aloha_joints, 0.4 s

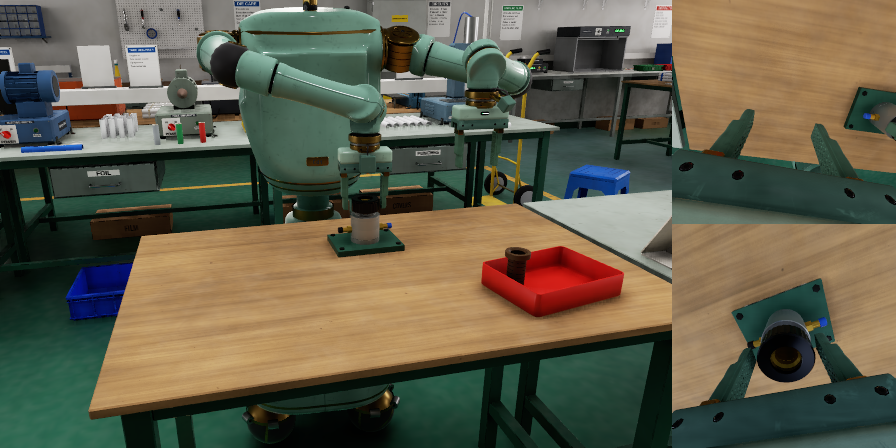R joints 95 -3 -107 78 -114 87 57, 449 68 899, 0 -1 -100, 3 100 -1, 72. L joints 68 59 -56 109 124 -128 91, 454 319 983, 0 0 -100, 0 -100 0, 70. Torso joints 333. Base. Camera 1559 -157 1243, -94 14 -33, 15 99 -1
[1.183, 1.024, -0.981, 1.898, 2.170, -2.241, 1.581, 0.63, 1.661, -0.052, -1.874, 1.354, -1.984, 1.515, 0.997, 0.66, 0.333, 0.000, 0.000, 0.000]

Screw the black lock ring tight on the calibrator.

[1.183, 1.024, -0.981, 1.898, 2.170, -2.241, 1.581, 0.63, 1.711, -0.070, -1.944, 1.356, -1.888, 1.435, 0.117, 0.66, 0.333, 0.000, 0.000, 0.000]
